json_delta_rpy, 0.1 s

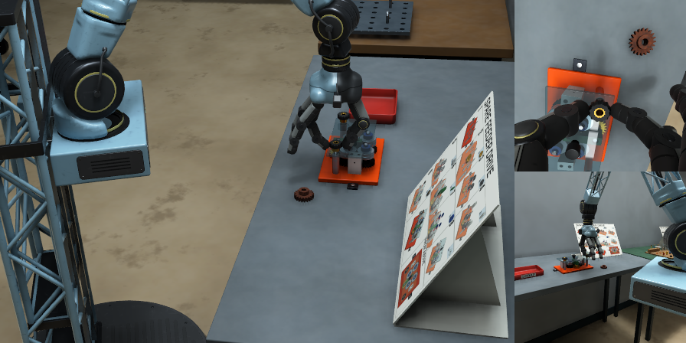R 589 -107 96, 0 0 -100, -97 26 0, 26, tips 0 -26 176, 30 95 176, 0 23 178, -30 95 176. Camera 207 -1664 949, 11 86 -50, 99 -16 -5

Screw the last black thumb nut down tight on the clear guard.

{"arm": {"position": {"x": -0.1, "y": -0.6, "z": 0.2}, "rotation": {"roll": 0.0, "pitch": 0.0, "yaw": 6.8}, "thumb": {"thumb_x": 0.0, "thumb_y": -1.2, "thumb_z": 0.3}}}
